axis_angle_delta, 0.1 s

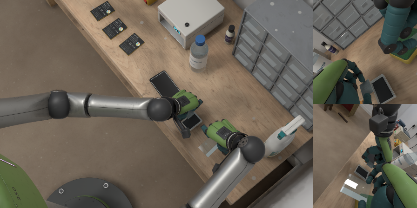R 627 -185 905, 1 0 -100, -3 100 0, 24, tips 16 20 107, 17 73 107, 6 44 64, -10 42 57, -22 41 52. L 637 -43 852, 0 0 -100, -100 -1 0, 15, tips 18 -25 107, 18 -66 109, 6 -45 65, -10 -42 57, -22 -41 52. Camera 342 -357 2104, 17 31 -94, 79 -61 -6

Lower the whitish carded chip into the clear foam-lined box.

right position: 0.0 0.0 0.0; gripper: 0.9; thumb: -0.1 0.3 -0.1; index: 0.1 -0.4 -0.1; middle: 0.0 0.0 0.0; ring: 0.0 0.0 0.0; little: 0.0 0.0 0.0
left position: 0.1 -1.7 0.0; rotation: 0.00 0.00 -1.00 1.5; gripper: 0.0; thumb: 0.0 -0.3 -0.2; index: 0.1 0.4 -0.3; middle: 0.0 0.0 0.0; ring: 0.0 0.0 0.0; little: 0.0 0.0 0.0
